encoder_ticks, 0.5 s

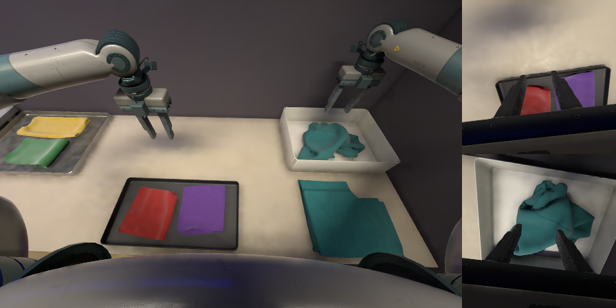R joints 88 52 -86 81 -92 92 -150, 676 -418 204, 0 0 -100, -1 -100 0, 70. L joints 89 52 -84 125 93 -95 72, 494 249 230, 0 0 -100, -1 -100 0, 51. Torso joints 745. Base. Camera 128 2 659, 56 2 -83, 3 -100 0
3051,2635,1068,2972,1004,3096,342,70,3064,2643,1095,3469,3101,967,2868,51,745,0,0,2048

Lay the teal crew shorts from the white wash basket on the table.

3006,2722,1068,2940,993,3052,249,70,3064,2643,1095,3468,3101,967,2868,51,745,0,0,2048
